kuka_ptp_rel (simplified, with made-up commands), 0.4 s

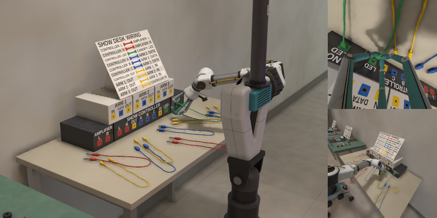R joints 62 74 -75 90 71 -40 -72, 689 -551 39, 60 5 -80, -8 100 1, 7, tips 0 -21 198, 1 2 198, -6 2 200. Torso joints 350. Base. Camera -625 1408 940, 54 -76 -35, -81 -58 1

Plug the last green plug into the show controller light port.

PTP_REL {A1 0.41, A2 -1.84, A3 0.30, A4 -2.70, A5 0.93, A6 0.31, A7 -2.16}
GRIP(24.2)
